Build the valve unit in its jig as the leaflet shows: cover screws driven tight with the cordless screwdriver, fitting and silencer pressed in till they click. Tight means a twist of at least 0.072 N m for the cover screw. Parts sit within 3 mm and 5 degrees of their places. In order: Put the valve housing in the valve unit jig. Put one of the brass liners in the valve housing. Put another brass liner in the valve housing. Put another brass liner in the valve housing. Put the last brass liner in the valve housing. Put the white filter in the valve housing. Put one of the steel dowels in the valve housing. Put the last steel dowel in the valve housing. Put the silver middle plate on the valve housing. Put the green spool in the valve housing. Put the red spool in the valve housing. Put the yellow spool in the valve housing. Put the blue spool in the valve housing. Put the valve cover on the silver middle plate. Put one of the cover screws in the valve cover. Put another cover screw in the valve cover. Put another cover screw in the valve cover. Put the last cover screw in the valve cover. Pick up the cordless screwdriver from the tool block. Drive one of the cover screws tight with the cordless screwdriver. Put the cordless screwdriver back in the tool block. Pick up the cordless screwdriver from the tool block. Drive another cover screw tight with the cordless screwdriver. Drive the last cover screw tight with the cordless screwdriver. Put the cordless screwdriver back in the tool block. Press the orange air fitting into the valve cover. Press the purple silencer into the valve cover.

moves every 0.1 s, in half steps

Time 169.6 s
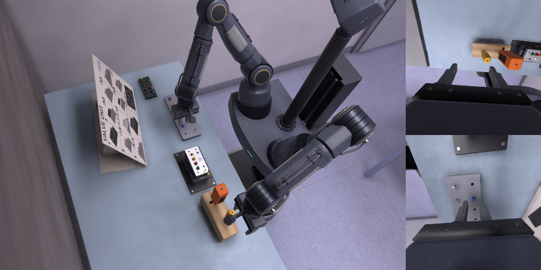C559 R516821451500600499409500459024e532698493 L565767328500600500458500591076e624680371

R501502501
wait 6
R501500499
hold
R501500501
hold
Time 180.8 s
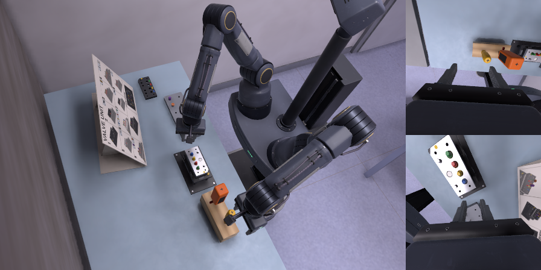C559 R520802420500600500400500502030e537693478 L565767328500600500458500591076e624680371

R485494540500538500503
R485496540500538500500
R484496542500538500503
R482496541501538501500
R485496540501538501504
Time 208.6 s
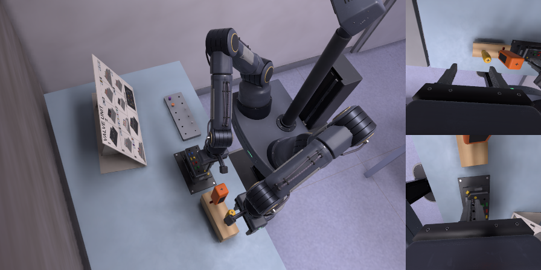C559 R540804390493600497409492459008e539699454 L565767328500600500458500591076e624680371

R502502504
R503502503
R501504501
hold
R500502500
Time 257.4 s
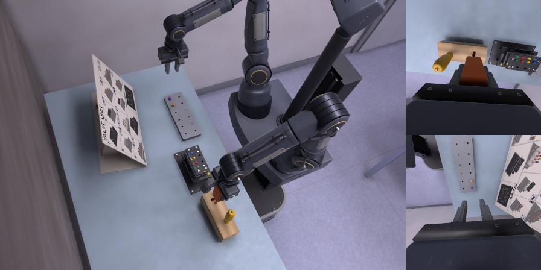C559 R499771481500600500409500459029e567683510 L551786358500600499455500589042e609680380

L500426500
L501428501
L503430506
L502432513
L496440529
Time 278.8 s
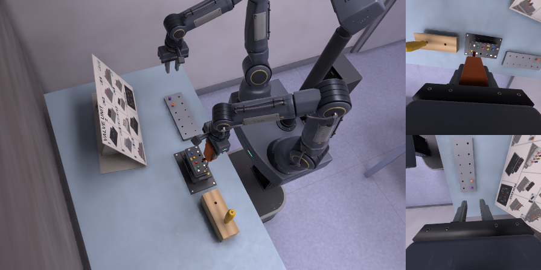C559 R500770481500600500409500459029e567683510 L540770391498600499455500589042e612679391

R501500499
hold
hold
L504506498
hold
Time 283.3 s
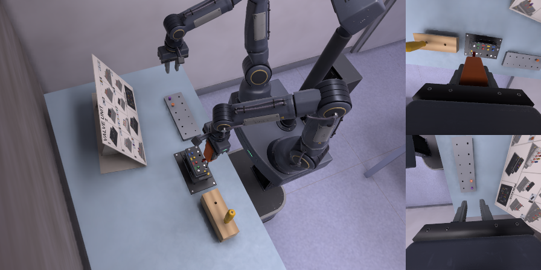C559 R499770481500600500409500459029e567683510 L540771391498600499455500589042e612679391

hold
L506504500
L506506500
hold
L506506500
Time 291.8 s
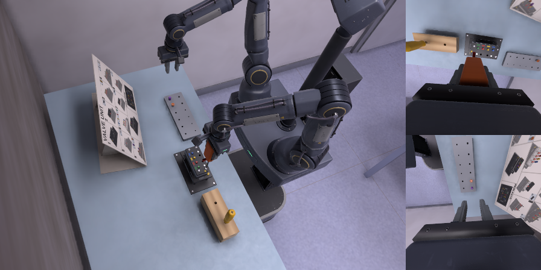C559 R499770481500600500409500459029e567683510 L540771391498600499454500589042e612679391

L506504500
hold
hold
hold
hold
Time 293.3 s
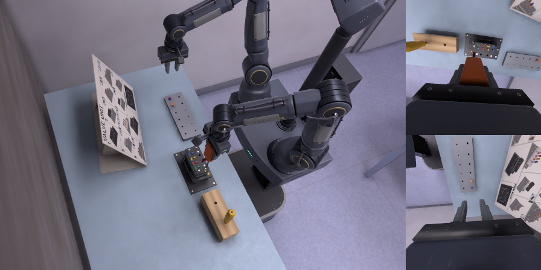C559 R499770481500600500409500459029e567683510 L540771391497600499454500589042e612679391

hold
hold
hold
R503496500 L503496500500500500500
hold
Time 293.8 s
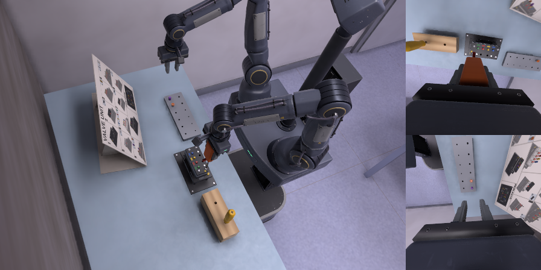C559 R499770481500600500409500459029e567683510 L540771391497600499453500588042e612679391

L503496500
hold
hold
R504496498 L503496500500500500500
hold
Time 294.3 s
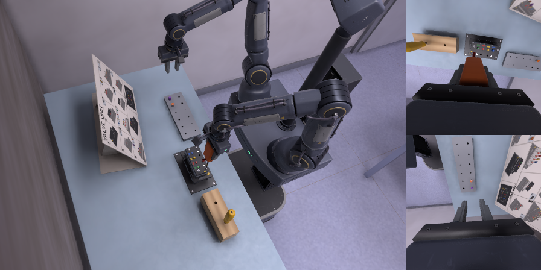C559 R500769481500600500409500459029e567683510 L540771391497600498454500589042e612678391

L503494500
hold
hold
hold
hold
L503494500
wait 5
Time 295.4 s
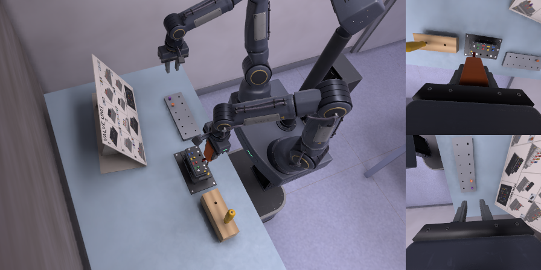C559 R500769481500600500409500459029e567683510 L540771391497600498454500589042e612678391

hold
hold
hold
hold
L503496500
hold
L503494500
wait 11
L501500499
hold
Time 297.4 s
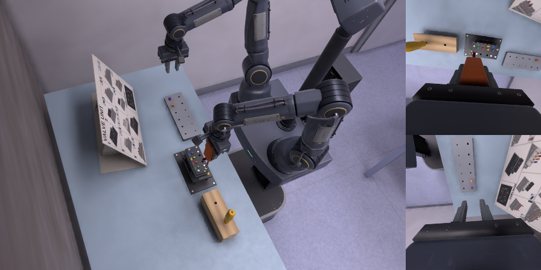C559 R500769481500600500409500459029e567683510 L540771391497600498454500589042e612678391

L503500500
L503500500
L504500498
L503500500
L503500500
hold
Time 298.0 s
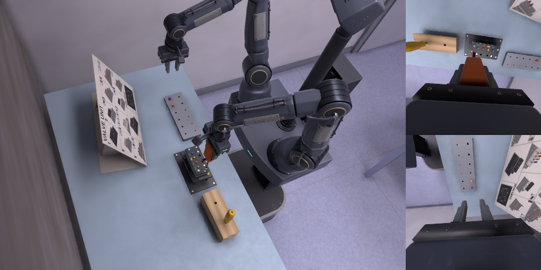C559 R500769481500600500409500459029e567683510 L540771391497600498454500589042e612678391

hold
hold
hold
R503496500 L503496500
hold
hold
R503498500
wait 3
L503498500
L503500500
L503502500
hold
hold
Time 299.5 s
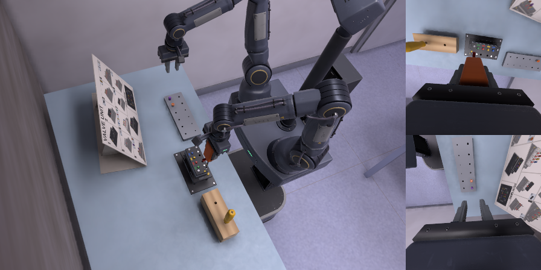C559 R500769481500600500409500459029e567683510 L540771391497600498454500589042e612678391

L503500500
hold
L503498500
hold
hold
hold
L503500500
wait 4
R501496499 L503496500
L503494500
L503490500
L503488500
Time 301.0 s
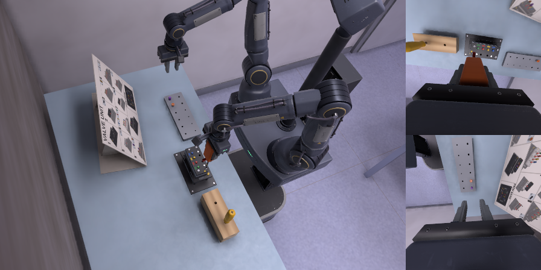C559 R499769481500600500409500459029e567683510 L540771391497600498454500589042e612679391

R504498501 L503488500
hold
hold
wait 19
L503498497
hold
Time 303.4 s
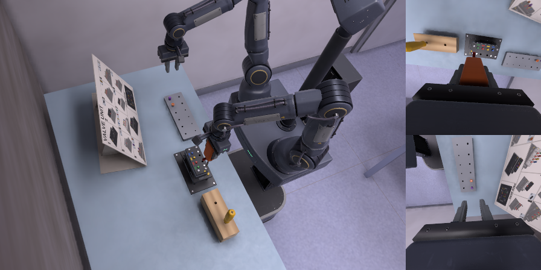C559 R499769481500600500409500459029e567683510 L540770391497600498454500589042e613678390

hold
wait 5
L504496501499500501500
hold
L509496502499500504500
L509498502499500504500
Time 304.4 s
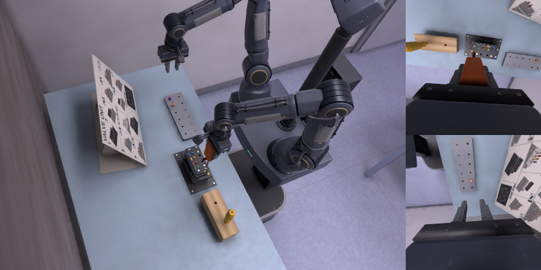C559 R499769481500600500409500459029e567683510 L541770391496600498454500589042e614678390

L507498501499500504500
hold
hold
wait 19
L504496501
hold
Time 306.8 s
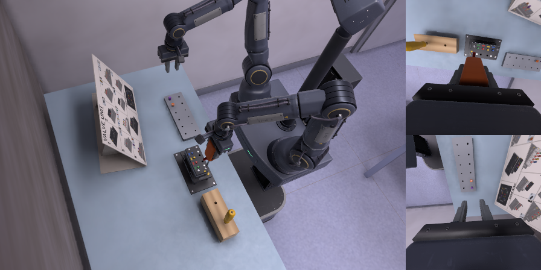C559 R499769481500600500409500459029e567683510 L541770391494600497454500589042e615678390

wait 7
L504498498
L503500497
L501502499
hold
L503500500
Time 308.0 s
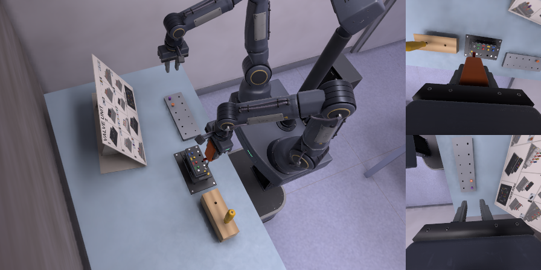C559 R499769481500600500409500459029e567683510 L541771391494600497454500589042e615678390

L503500500
L503500500
L503500500
hold
L504500498
hold
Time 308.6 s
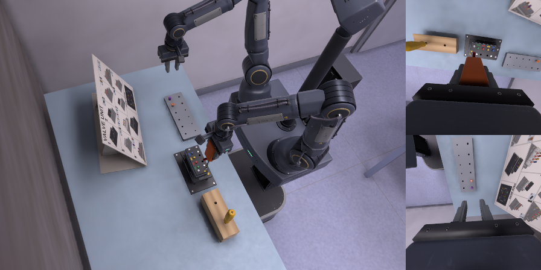C559 R499769481500600500409500459029e567683510 L541771391494600497454500589042e615678390

R503496500 L503496500
hold
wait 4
L503500500
L503504500
L503508500
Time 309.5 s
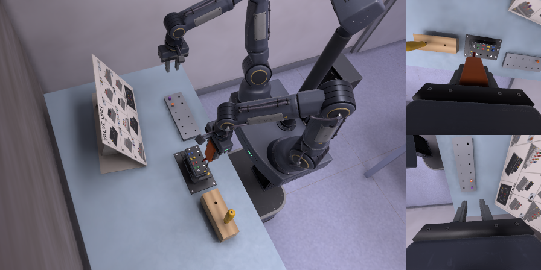C559 R500768481500600500409500459029e568683510 L541771391494600497454500589042e615678390

hold
L501506499
R501498499 L501504499
L503508500
L504504498
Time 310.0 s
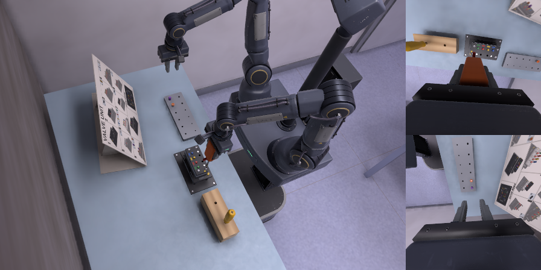C559 R499768481500600500409500459029e567683510 L541772391494600497454500589042e614678390

hold
hold
L503508500
L503504500
hold
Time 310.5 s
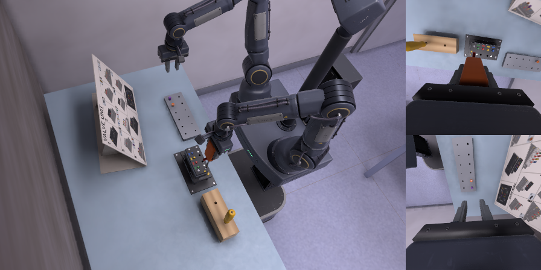C559 R499768481500600500409500459029e567683510 L541771391494600497454500589042e614678390

hold
hold
hold
hold
hold
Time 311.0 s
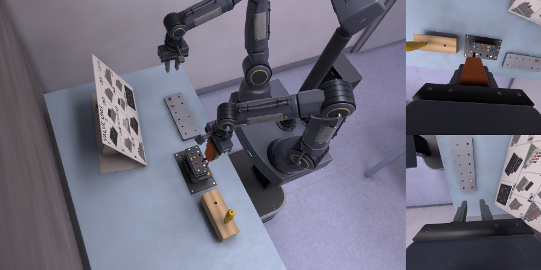C559 R499768481500600500409500459029e567683510 L541771391494600497454500589042e615678390

hold
hold
hold
L503504500
L503504500
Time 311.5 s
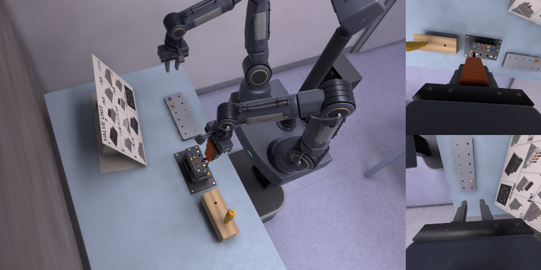C559 R499768481500600500409500459029e567683510 L541772391494600497454500589042e614678390

R503496500 L501496499
hold
hold
hold
hold
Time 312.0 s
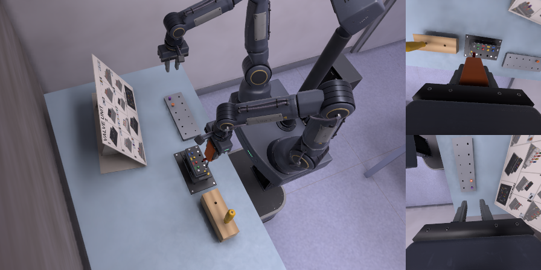C559 R499768481500600500409500459029e568683510 L541771391494600497454500589042e614678390

L503498500
L503502500
L503506500
L501508499
hold
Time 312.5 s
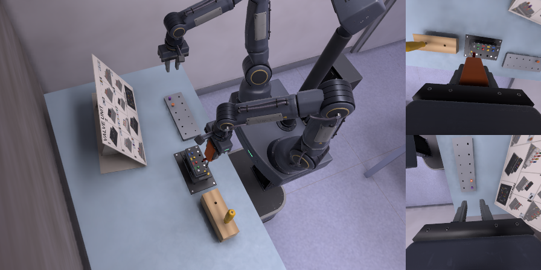C559 R500768481500600500409500459029e568683510 L541772391494600497454500589042e614678390

hold
hold
L504508498
hold
hold
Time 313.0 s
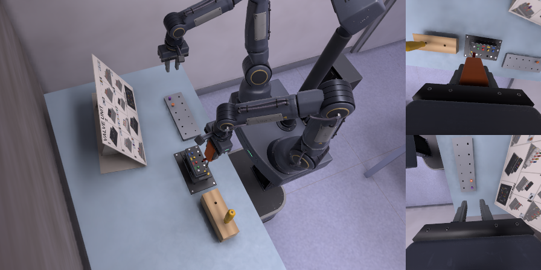C559 R500768481500600500409500459029e567683510 L541772391494600497454500589042e614678390

L503508500
L504510498500500500500
hold
hold
L504510498
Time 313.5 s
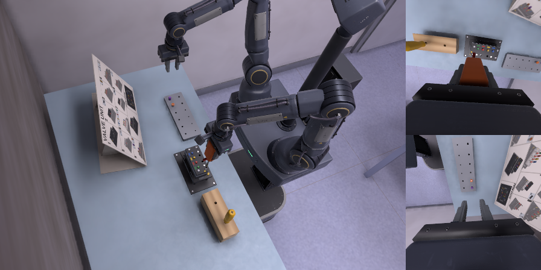C559 R500768481500600500409500459029e568683510 L541772391494600497454500589042e614678390

hold
hold
hold
hold
L506512500
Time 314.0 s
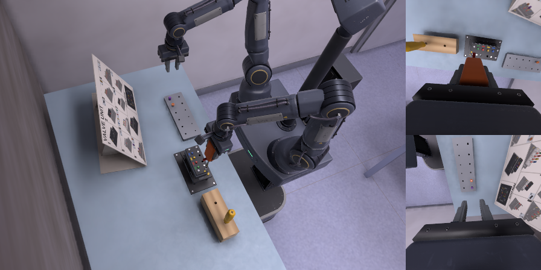C559 R500768481500600500409500459029e568683510 L541772391493600497454500589042e614678390

hold
hold
hold
hold
hold
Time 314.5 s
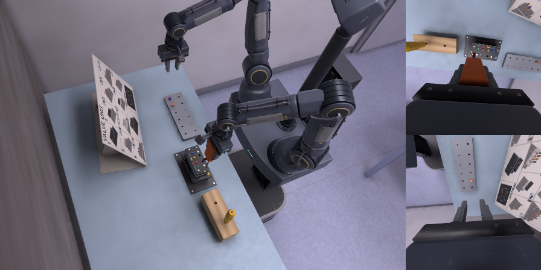C559 R500768481500600500409500459029e568683510 L541772391493600497454500589041e614678390

hold
hold
hold
L507512498
hold
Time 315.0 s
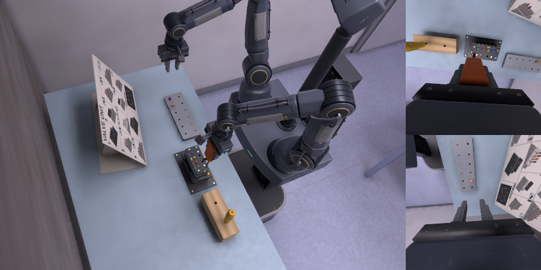C559 R500768481500600500409500459029e568683510 L541772391493600497454500589041e614678390

hold
L506510500
hold
hold
hold
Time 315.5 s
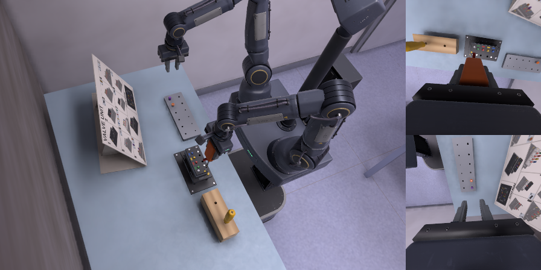C559 R500768481500600500409500459029e568683510 L541772391493600497453500588042e615678390

hold
hold
hold
hold
L508510500
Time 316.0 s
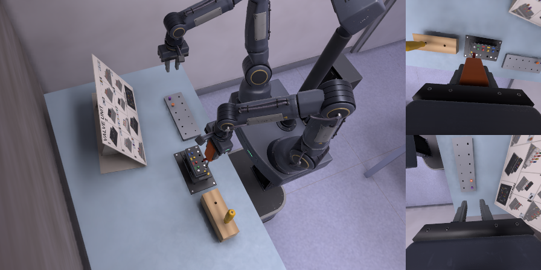C559 R500768481500600500409500459029e568683510 L541772391493600497453500588042e614678390

hold
hold
L504508498
L506510500
L506510500
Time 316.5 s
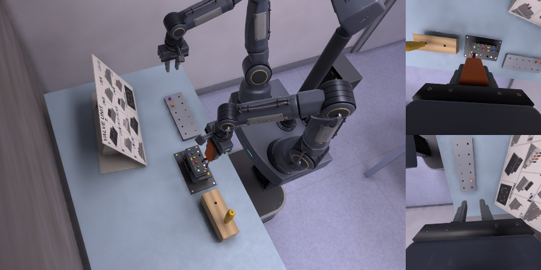C559 R500768481500600500409500459029e568683510 L541772391493600497454500589042e615678390

hold
hold
L507508501
hold
hold
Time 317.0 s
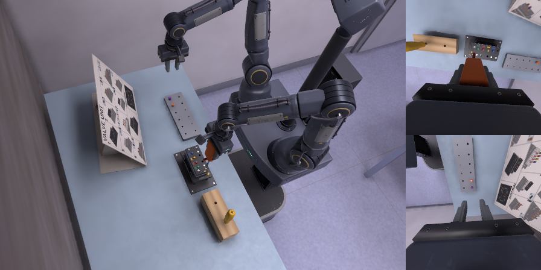C559 R500768481500600500409500459029e568683510 L541772391493600496454500589042e615678390

hold
L504508498501500496500
L506508500
hold
L507508501
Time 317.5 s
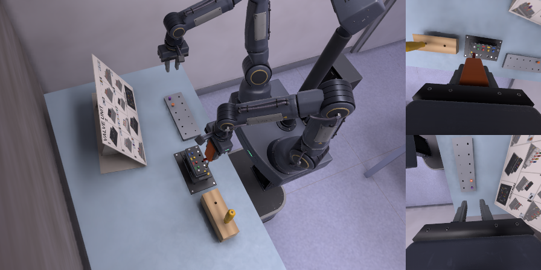C559 R499768481500600500409500459029e568683510 L541773391493600496454500589042e614678390

hold
hold
L507508498503502497500
L507508498
hold
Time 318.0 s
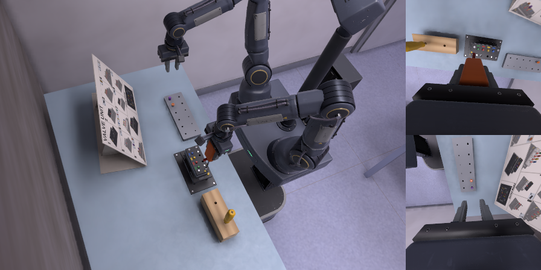C559 R499768481500600500409500459029e568683510 L541773391493600497454500589042e614678390

hold
hold
hold
hold
hold
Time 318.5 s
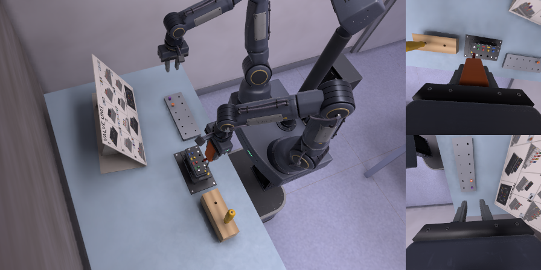C559 R499768481500600500409500459029e568683510 L541773391493600497453499588042e614678390

L506506500
hold
hold
hold
L506506500
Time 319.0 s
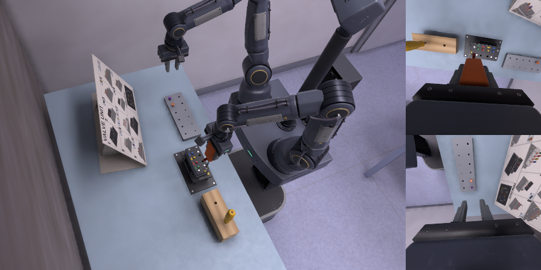C559 R499768481500600500409500459029e568683510 L541773391494600497453499589042e614678390

L506508500
hold
L506508500
L506508500
L506510500
